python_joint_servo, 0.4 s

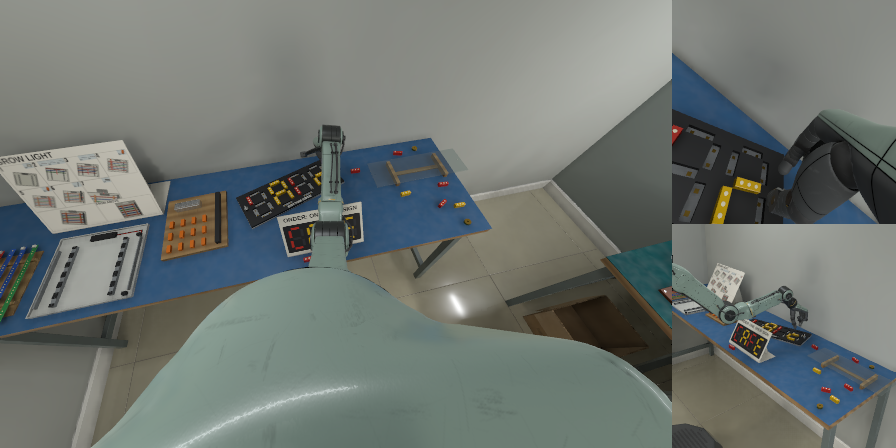R joints 15 40 67 7 -69 -16, 817 -156 100, 3 -6 -100, 100 -1 4, 11, tips 19 35 149, 20 78 150, 8 52 89, -13 48 80. Torso joints 635. Base. Camera 95 -18 799, 50 -14 -86, -26 -96 0
arm.servo_j([0.260, 0.696, 1.173, 0.120, -1.197, -0.272])
arm.gripper.move(0.011)
arm.move_thumb(0.019, 0.035, 0.149)
arm.move_index(0.020, 0.078, 0.150)
arm.move_middle(0.008, 0.052, 0.089)
arm.move_ring(-0.013, 0.048, 0.080)
torso.move(0.635)
base.move(0.000, 0.000, 0.000)

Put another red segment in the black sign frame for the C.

arm.servo_j([0.389, 0.765, 1.030, 0.187, -1.138, -0.310])
arm.gripper.move(0.012)
arm.move_thumb(0.019, 0.034, 0.148)
